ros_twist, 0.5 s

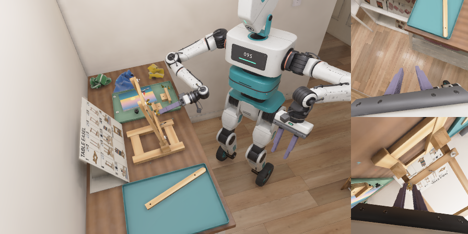R 565 -260 125, 85 -48 -22, 48 54 69, 20. L 490 381 208, 26 -1 -97, -4 -100 0, 42. Base. Camera 1194 553 1042, -48 -54 -69, -69 72 -9

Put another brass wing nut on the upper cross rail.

right_twist: {linear: {x: -0.079, y: -0.004, z: 0.005}, angular: {x: 0.22, y: 0.19, z: -0.05}}
right_gripper: {position: 0.020}
left_twist: {linear: {x: 0.000, y: 0.000, z: 0.000}, angular: {x: 0.00, y: 0.00, z: 0.00}}
left_gripper: {position: 0.042}
cmd_vel: {linear: {x: 0.000, y: 0.000}, angular: {z: 0.000}}
